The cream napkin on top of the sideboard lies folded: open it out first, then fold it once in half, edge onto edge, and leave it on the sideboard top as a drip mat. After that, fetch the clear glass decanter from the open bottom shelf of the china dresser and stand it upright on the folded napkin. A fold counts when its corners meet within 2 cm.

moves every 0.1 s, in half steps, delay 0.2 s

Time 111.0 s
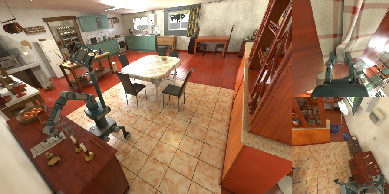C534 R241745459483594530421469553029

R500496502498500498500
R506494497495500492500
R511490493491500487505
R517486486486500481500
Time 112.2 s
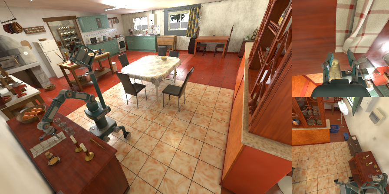C534 R246732452502598517417492555036

R500498504
hold
R500496504500498500497
R499498506498490498497
R499500508498478496494
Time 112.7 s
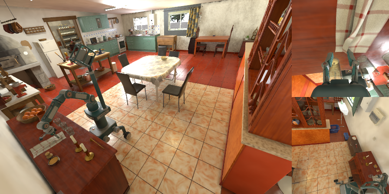C534 R246732452502598518417492555036

R495502515495458494500
R496504521491442493495
R494506525491432491500
R494506525491428491497
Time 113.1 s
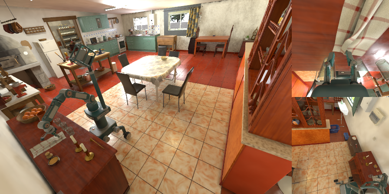C534 R245733455501599514404497529025

R494506525491428493500
R494506525491426495500
R495506527491426495500
R495506527492426497500
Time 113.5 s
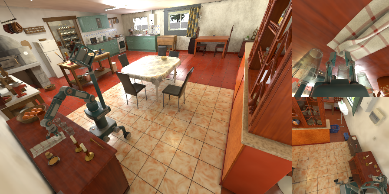C534 R244736460500600508403502475022

R494504525492430497500
R494504523492434499500
R496502517494450499500
R497502512496468498500
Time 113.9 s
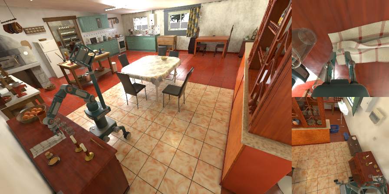C534 R243737465500600502429501430022

R499498508498486500500
R500496504
hold
R500498502500500500500
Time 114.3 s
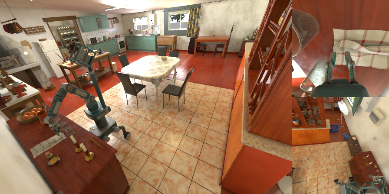C534 R243738466500600500440500420022

hold
R498504502500498500500
R498510502500496500500
R498518502500494500500
R498522502498492500500
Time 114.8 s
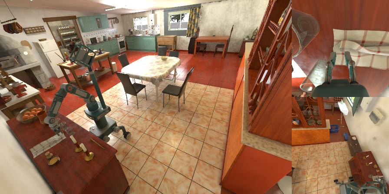C534 R243739466500600500441500419022

R498520502500492500500
R498514502500494500478
hold
hold
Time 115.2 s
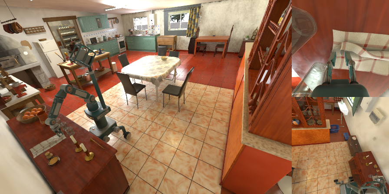C534 R243744466500600501445501416022

hold
R500494502
R500490502
R502486504
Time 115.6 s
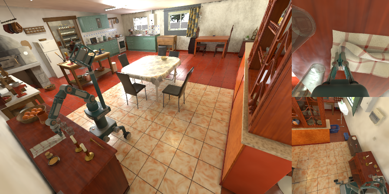C534 R242744466500600500446500416000

R504484504
R504486502
R502490502
hold
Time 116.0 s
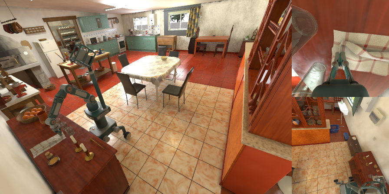C534 R243742466500600500446500416000

hold
hold
hold
R498494502500510500510
R498490502502522498514
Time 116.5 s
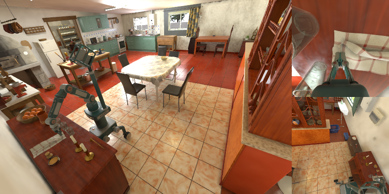C534 R243742466500600500446500416000

R498486504504540498500
R498482504506558499513
R498480504506568499500
R500480502506570499509
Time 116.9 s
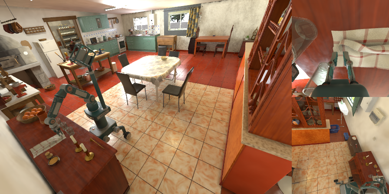C534 R243739466501600503424503435021

R500480500508570501500
R502484498508570501500
R503488494508570501500
R503488490508570503500
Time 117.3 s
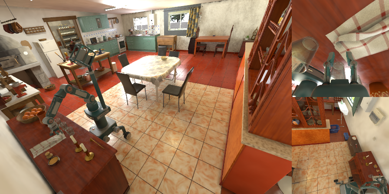C534 R243736465503600507402505482029

R505488487508568503500
R505490489508562503500
R503492494506546503500
R502494496502530502500
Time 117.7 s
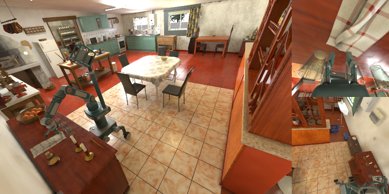C534 R244734463506599512405502532029

R500496500500516500500
hold
R500496502500500500500
hold
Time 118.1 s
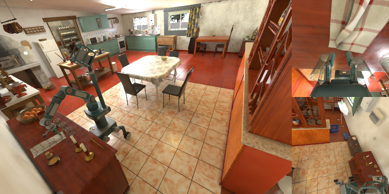C534 R244734462507599512411500545029

R500496502500496500497
R500498504498482500500
R501502506494466499493
R501504510492446497500
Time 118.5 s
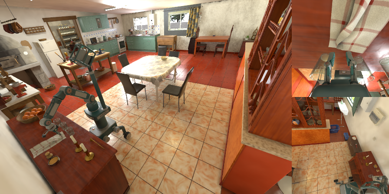C534 R245734462506599512408501540026

R501506510490432497497
R501506510490426497500
R501506510490424499500
R501506512490424499500
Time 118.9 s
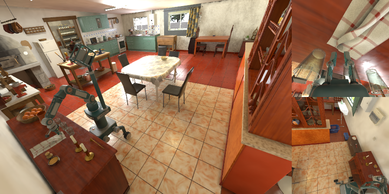C534 R245736463504600508400504502018

R503504510490426501500
R501508510492432501500
R501512508494442503500
R501518506496464502500
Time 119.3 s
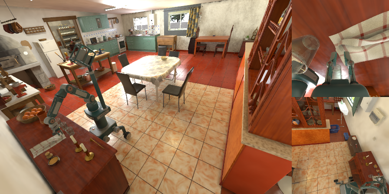C534 R245738465501600502418502443018

R500522504498486500500
R500522502
R500516502
R500506504500500500500
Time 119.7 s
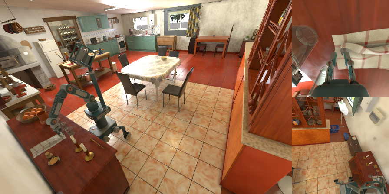C534 R245742465500600500428500430018

hold
hold
hold
R498498500500500500494
R498500496500500500481
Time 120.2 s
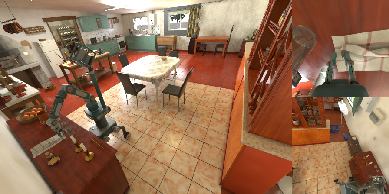C534 R246744465500600500428500430018

R495500494
R494496497
R494496499
hold
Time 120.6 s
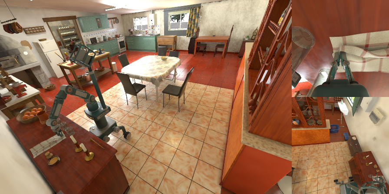C534 R245745464500600501428500430001

hold
R500496502
R502492504
R504486504
R504484504
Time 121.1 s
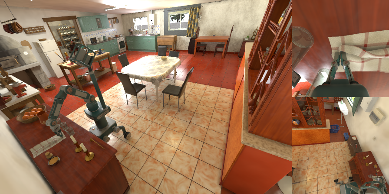C534 R245744464500600500428500430001

R504486502
R502490502
hold
hold
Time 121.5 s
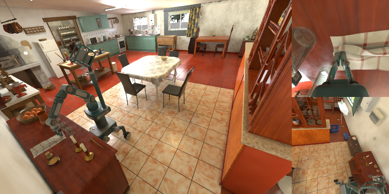C534 R245742464500600500428500430001

hold
R500494504500510500500
R502488502502522502500
R504482502506538503500
R504478502509550505500
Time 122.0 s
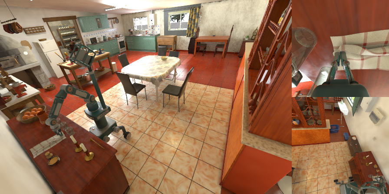C534 R245742464500600501426500432001

R506476501511558507500
R508476499511562507500
R508478499511564507500
R508482499511564507500
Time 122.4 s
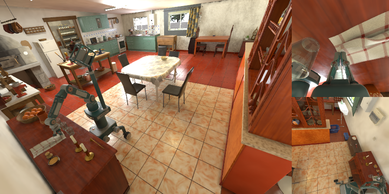C534 R247737464497600508406500467001

R508486499513562507500
R508490497513560505500
R512498495513556505500
R514510495515552505500
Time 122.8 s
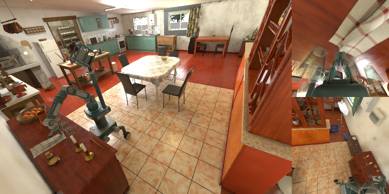C534 R248735463498598517400496508001

R514520495515544505500
R514526495514538503500
R512522497512528501500
R508514499508518501500
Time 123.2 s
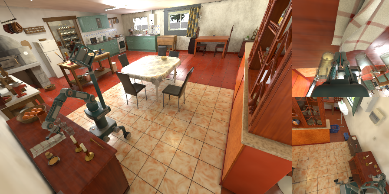C534 R252738461504596529412489547001

hold
R500500502500502500500
hold
hold
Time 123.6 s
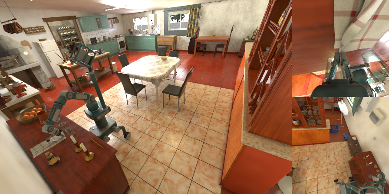C534 R253741460507594533418486556001

R500500502500502502500
R502504502503502506500
R504510500505504508500
R504514500507504509500
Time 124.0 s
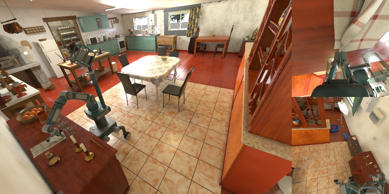C534 R253742460505594534419484557001

R502514500507504509500
R502508500505502508510
R502502502502502504505
R500498502500500500509
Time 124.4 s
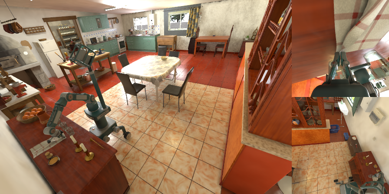C534 R254745460501593538422477558001

R498496502500500500500
hold
hold
R500494504500500500504
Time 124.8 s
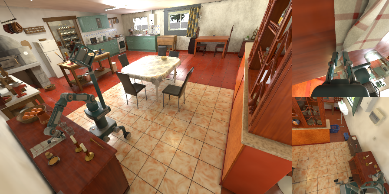C534 R254745459500592539422476558012

hold
R500494502
R500490500
R498480498
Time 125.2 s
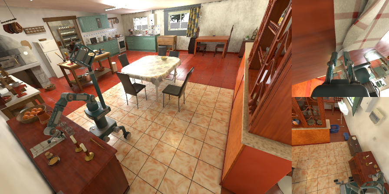C534 R254745459500592539422475558016

R495464492
R491454489
R487456489
R485462489498500500500
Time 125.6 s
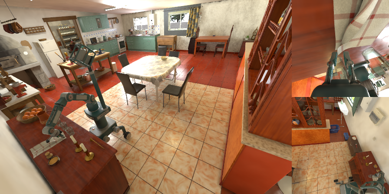C534 R253738457500592539422476558016

R477474490496500500500
R465484490492500503505
R440486482484500504500
R415482474476498504509
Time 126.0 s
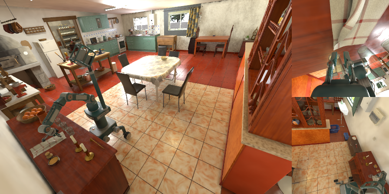C534 R248733455499593536423477559016

R400482470475498507500
R396486466473500507500
R396494464471500507500
R396502464471498507500
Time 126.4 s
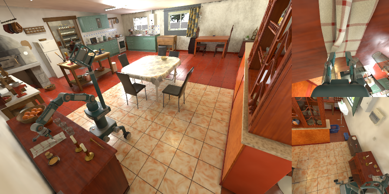C534 R228730448495598519423484562025

R396510462471498509500
R395512460471500509503
R400512462473500507500
R406512465474498505500
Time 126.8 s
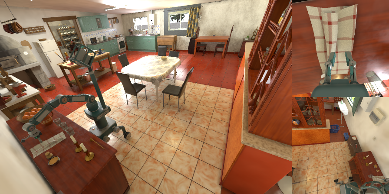C534 R205732440489599498423493564025

R429510475480498504500
R456504486486500503500
R481498494
R494498499496500502500
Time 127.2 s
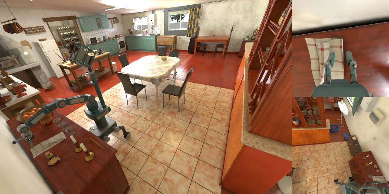C534 R189735434486598484423500564028

hold
hold
R498504502
R498516502500500500497
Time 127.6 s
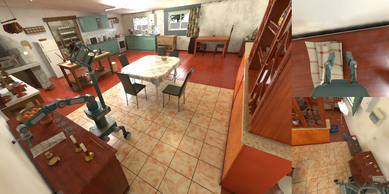C534 R189735434485597483423500564028

R498528502500498500500
R500534502500498500497
R500530502
R500520502500498500489
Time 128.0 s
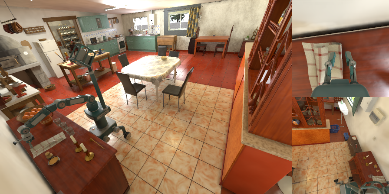C534 R188741433486597483422500563023

R496508502
R494500505498500500483
R495494507
R495494509
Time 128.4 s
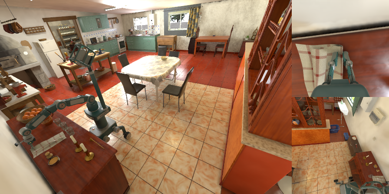C534 R188744434486597482422500563006

hold
hold
hold
R498496502500500498500
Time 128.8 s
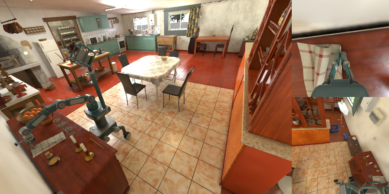C534 R187744434486597482422500563002

R496496504498500496500
R495498509495500494500
R491498511493500491500
R487500511488500485500
R485500512488500483500
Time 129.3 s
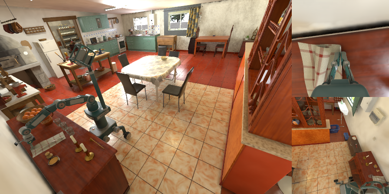C534 R186744435488597481422503563002

R487500511488500485500
R489500511491500489500
R491500509493500493500
hold
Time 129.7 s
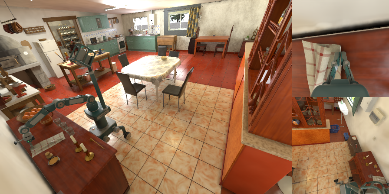C534 R183745437499596472423517562002

R498498504498500498500
hold
hold
R500498502500500500510
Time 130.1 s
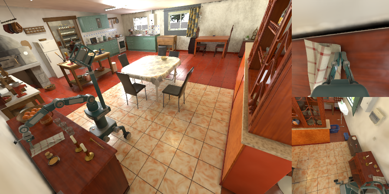C534 R183745438502595469424521561002

R500498504500500500505
R498498504500500500509
hold
R498494504500500500512
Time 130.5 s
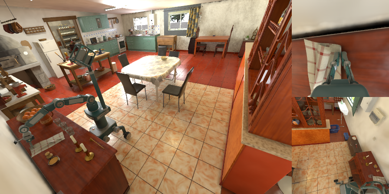C534 R183745438502595469424521561004

R498494504
R498494504
R498486502
R500474502
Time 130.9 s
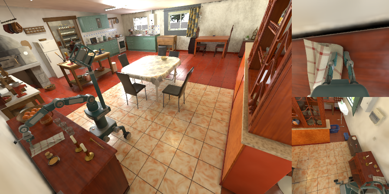C534 R182745438502595469424521561016

R500470504
R502472504
R506480503504504502500
R515488507508508501500
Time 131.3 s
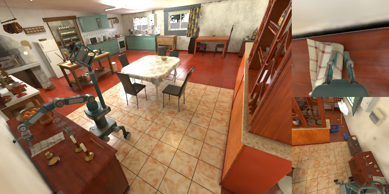C534 R182740438502595469424521561016

R529490509514518503500
R541486512521526504497
R550484513523528506500
R546486515523528506500
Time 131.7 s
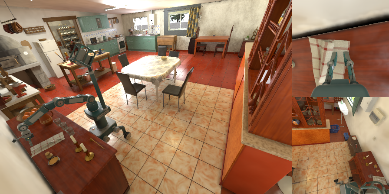C534 R185738439499597475428516568016

R533486511517522504500
R521492508510514503500
R509494505506508501500
R504496504502502500500
